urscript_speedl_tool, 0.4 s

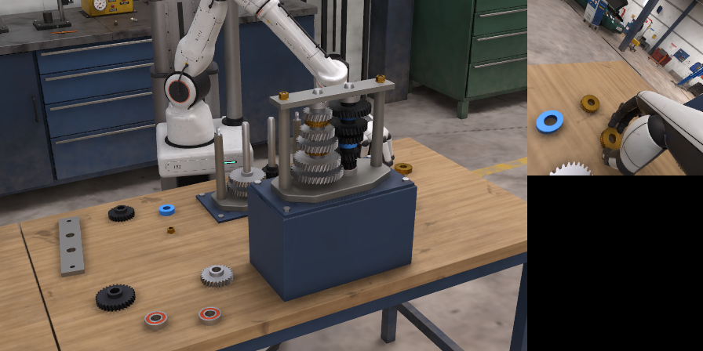R 292 855 1846, 0 100 0, 71 0 -70, 42, tips 21 34 176, 34 97 178, 8 97 177, -14 57 87, -29 57 78. Base. Camera 1676, -1 43 91, 100 2 0

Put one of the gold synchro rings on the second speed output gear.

speedl(in_tool([0.002, 0.001, -0.022, 0.00, 0.00, 0.00]), a=5)
rq_move(205)
set_thumb([0.000, 0.000, 0.000])
set_index([0.000, 0.000, 0.000])
set_middle([0.000, 0.000, 0.000])
set_ring([-0.001, 0.003, -0.011])
set_little([-0.002, 0.004, -0.011])
set_base([0.000, 0.000, 0.000])
